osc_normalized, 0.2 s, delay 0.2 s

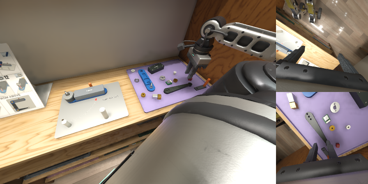R 212 -513 111, 0 0 -100, 74 -68 0, 30. L 300 310 353, 0 0 -100, 0 100 0, 110. Base. Head -42 50. Camera 97 -52 434, 48 -43 -77, -67 -74 0

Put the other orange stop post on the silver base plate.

[-0.193, -0.237, -0.022, 0.000, 0.000, 0.000, 0.46, 0.000, 0.000, 0.000, 0.000, 0.000, 0.000, -1.00, 0.000, 0.000, 0.000, 0.000, 0.000]
